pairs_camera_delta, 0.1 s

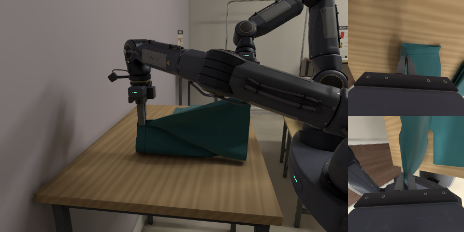R 212 -58 798, -9 94 -33, 15 34 93, 9. L -103 16 868, 2 95 30, 17 -30 94, 5. Base. Camera 381, -2 -96 -30

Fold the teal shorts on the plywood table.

R: position x=+0 y=+0 z=+0 rotation rx=+0.1 ry=+0.0 rz=+0.0 grip=-3 | L: position x=+0 y=+0 z=+0 rotation rx=+0.1 ry=+0.0 rz=+0.0 grip=-5
